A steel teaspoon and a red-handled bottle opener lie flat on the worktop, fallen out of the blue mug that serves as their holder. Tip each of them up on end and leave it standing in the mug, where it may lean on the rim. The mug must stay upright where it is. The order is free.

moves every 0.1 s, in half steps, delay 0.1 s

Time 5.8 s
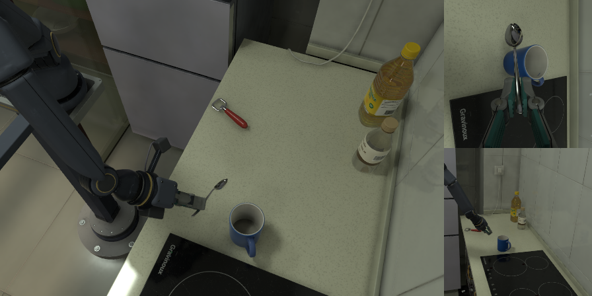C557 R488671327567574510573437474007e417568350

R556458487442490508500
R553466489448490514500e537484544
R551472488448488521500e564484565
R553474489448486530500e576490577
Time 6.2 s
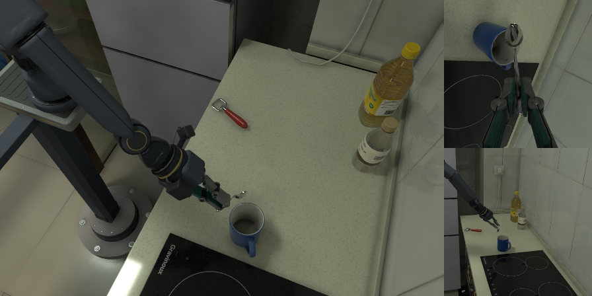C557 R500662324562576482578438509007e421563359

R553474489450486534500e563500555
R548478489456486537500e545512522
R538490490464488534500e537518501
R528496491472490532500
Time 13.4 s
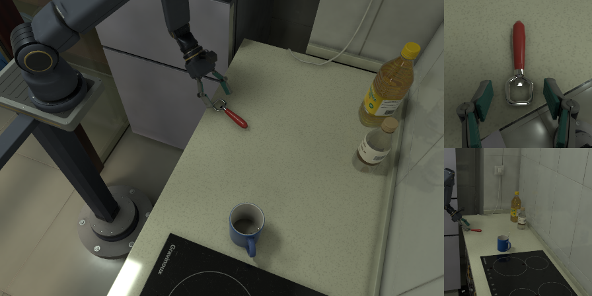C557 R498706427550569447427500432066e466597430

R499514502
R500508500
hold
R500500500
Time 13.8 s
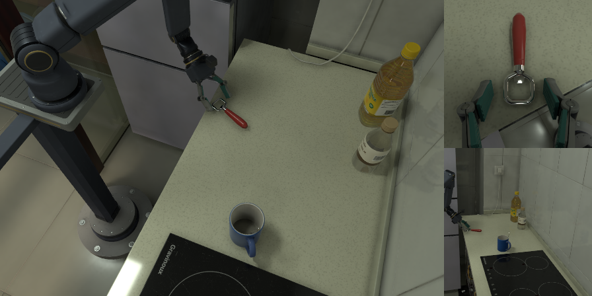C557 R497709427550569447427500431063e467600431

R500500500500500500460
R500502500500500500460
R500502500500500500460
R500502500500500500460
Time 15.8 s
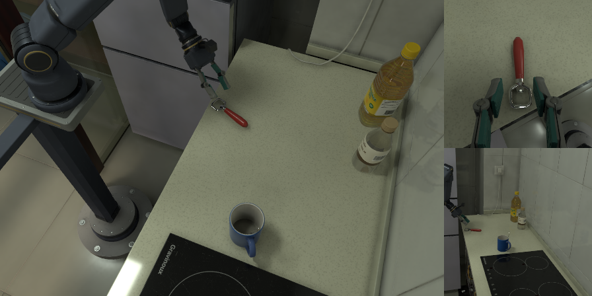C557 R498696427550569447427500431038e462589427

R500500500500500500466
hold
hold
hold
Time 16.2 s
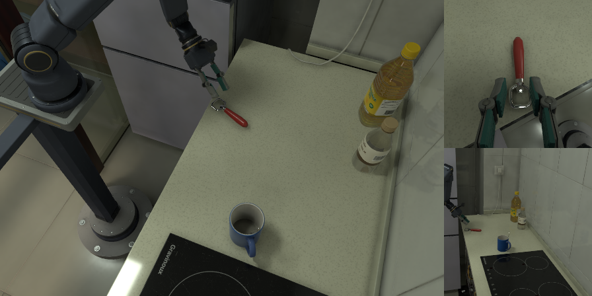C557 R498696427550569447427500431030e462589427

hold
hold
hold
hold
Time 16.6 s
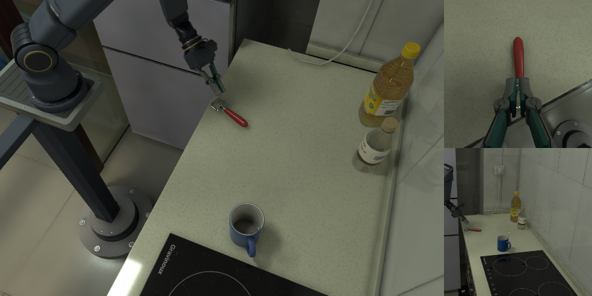C557 R498696427550569447427500431000e462589427

R496512502500500500540
R494522503500498500540
R494524503500498500540
R495520501500500500540
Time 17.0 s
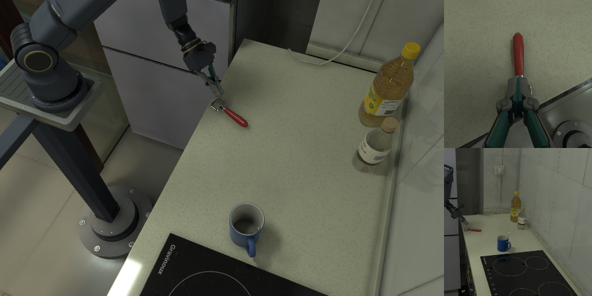C557 R497699428550569447428500431000e463590428

R497512501500500500540
R497504501500500500540
R499500502500500500540
R500500500500500500540
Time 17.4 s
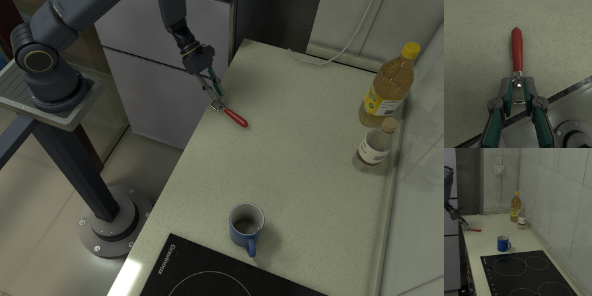C557 R496701428550568447428500431019e464593430

R500500500500500500540
R500500500500500500533
hold
hold
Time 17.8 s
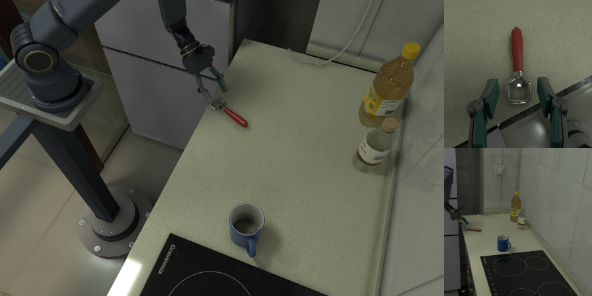C557 R496701428550568447428500431055e464593430

hold
R501516498
R502530497
R502532497
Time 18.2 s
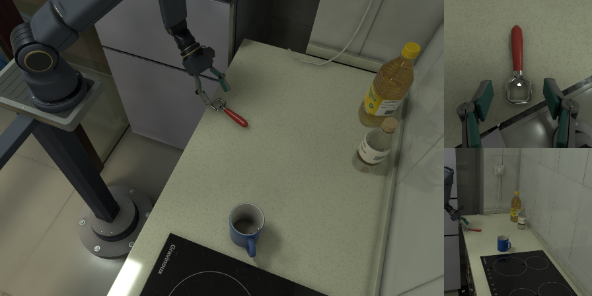C557 R496703428550568447428500431066e464594430

R501528498500500500488
R500522500
R502514501
R500508500
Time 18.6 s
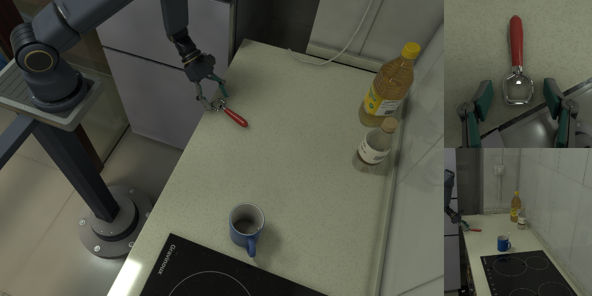C557 R497709427550568447428500431064e466599432

hold
hold
R500502500502500501490
R500502500502500501490
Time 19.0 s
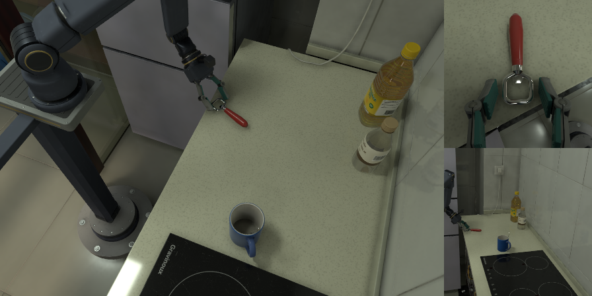C557 R496709427550568447428500431053e467600432

R502502501500500500460
R502502501500500500460
R501504498502500501490
R501504498502498501490
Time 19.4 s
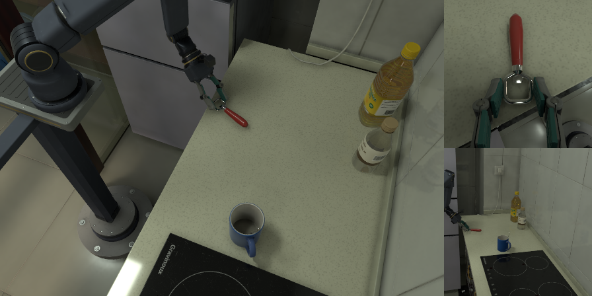C557 R496709428550568447428500431041e467600432

R501502498500500500490
R501490498500500500500
R501474498
R500458500
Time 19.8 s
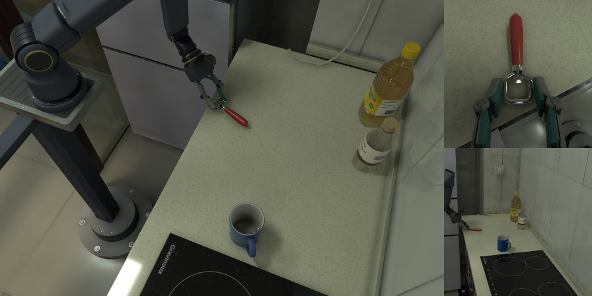C557 R497707427550569448428500431040e466599432

R499450502
R500452500
R501462498
R500478500
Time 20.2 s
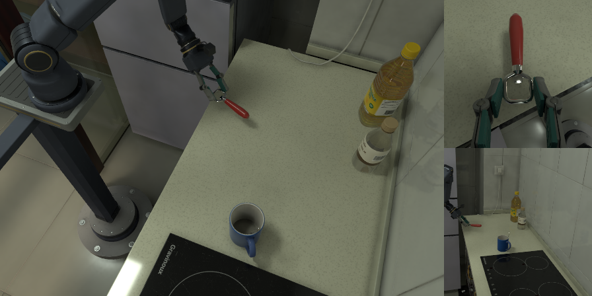C557 R497697427550569448428500431040e463590428

hold
hold
hold
R503484488496490511500
R504468472490480524500
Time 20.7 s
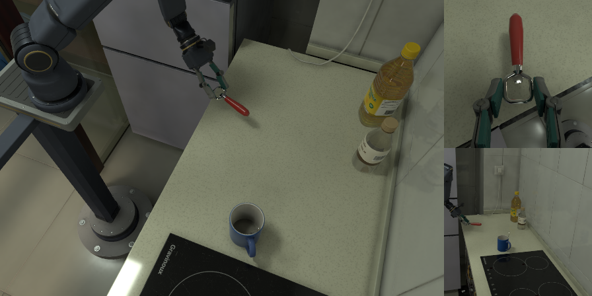C557 R496696427550569448428500431040e462588428

R509454457486472536500
R511444442481466544500
R512442431481462549500
R514442425480460551500
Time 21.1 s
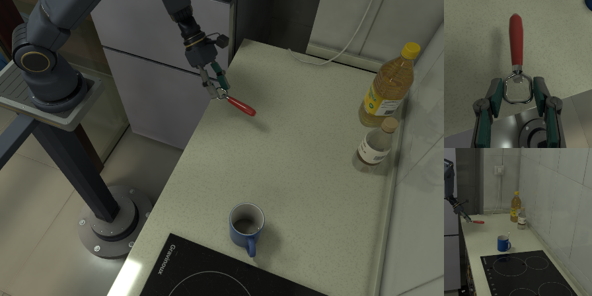C557 R498686418542576450447476419040e458577415

R516444417479460552500
R516448412479460552500
R517452408480460551500
R518454406480458551500
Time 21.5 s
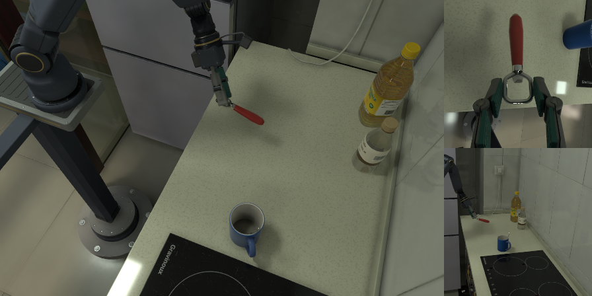C557 R502674400526582449487450414040e452568400

R520456403479458552500
R518460402479458552500
R517464403478458550500
R519468404478458550500
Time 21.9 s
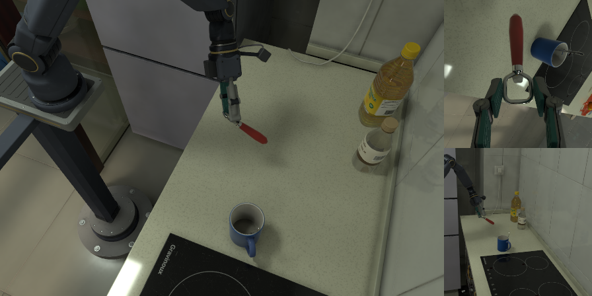C557 R506664379511581442534443426040e450567389

R519472404479460552500
R517476408479460552500
R516480412480458551500
R517484420481460549500
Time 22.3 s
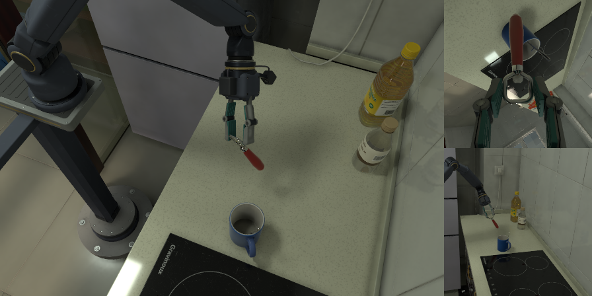C557 R510658358500573432574455451040e452571382

R515488430480462546500
R513494438482464543500
R509498452485470538500
R507498465487476530500
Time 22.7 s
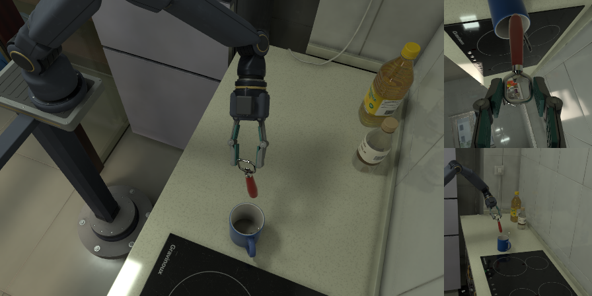C557 R513655342496562422596481480040e456575378

R507500476491482523500e506510490
R505502484494488515500e503508490
R501502494496494507500
R499500497499498502500
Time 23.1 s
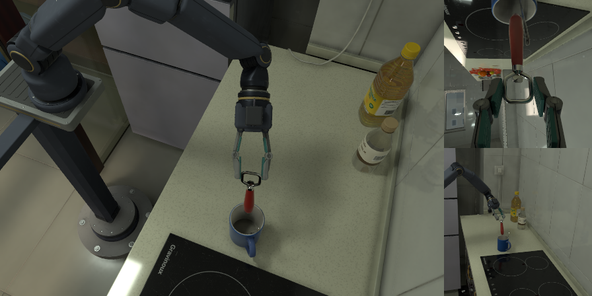C557 R514655336497556417600498495040e458578376

hold
hold
R499520502
R500540500
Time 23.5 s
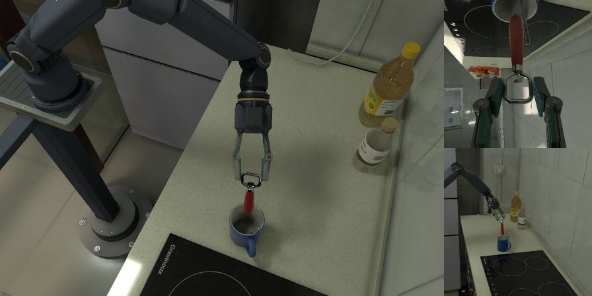C557 R514655336498555417600499496040e457578376

R500548500
R501550503
R501552503
R500552500
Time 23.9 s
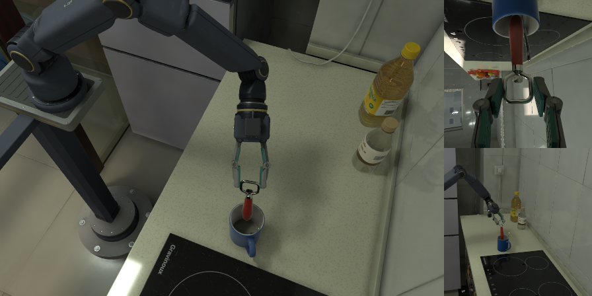C557 R514665336497555417600499496040e462583376

R500550500
R500546500
R500536500
R500528500
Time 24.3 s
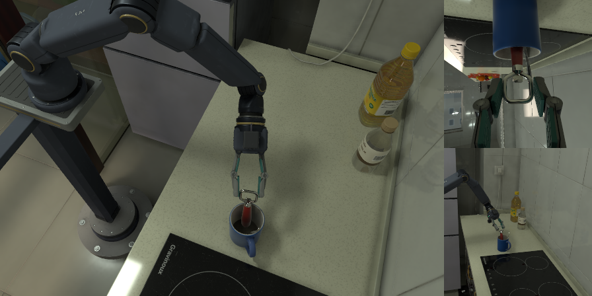C557 R514676336497555417600499496040e466590375

R500522500
R500514500500498500517
R500508500
hold
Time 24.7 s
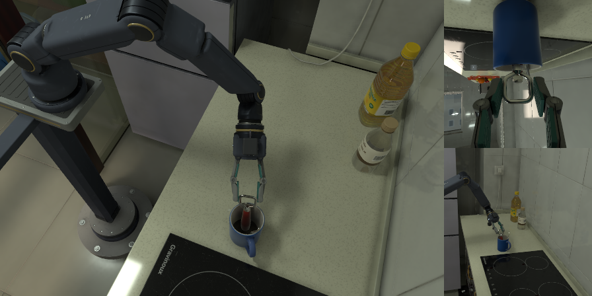C557 R514681336498555417600498496040e468593375

hold
hold
hold
hold
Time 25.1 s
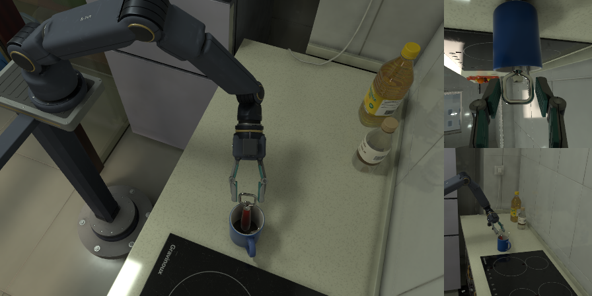C557 R514682336498555417600498497050e468593375

hold
hold
hold
R501482514
R501460526500500500508
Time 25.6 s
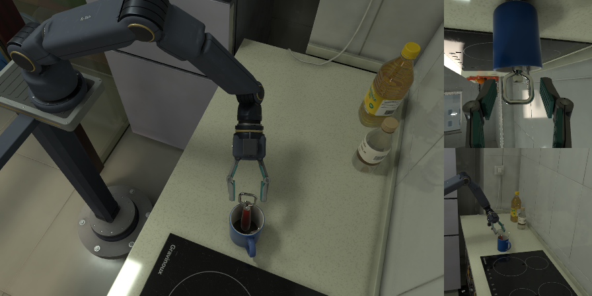C557 R514681336498555417600499497057e468593375

R501442531
R501432531500502500539
R502426532
R502424532
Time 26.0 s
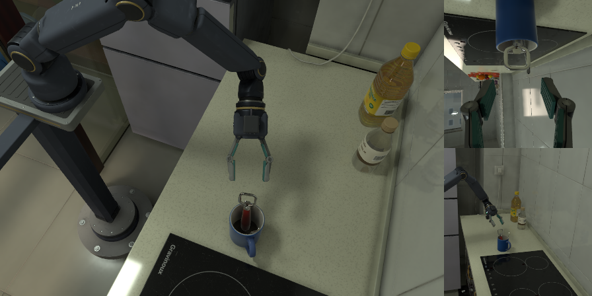C557 R515668343498555417600498496063e464585379

R500432528
R500444523
R502458517
R500472512
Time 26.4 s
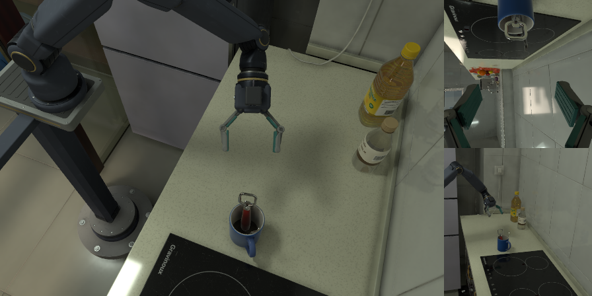C557 R515654349498556417600498496095e459577382

R499486506
hold
hold
hold
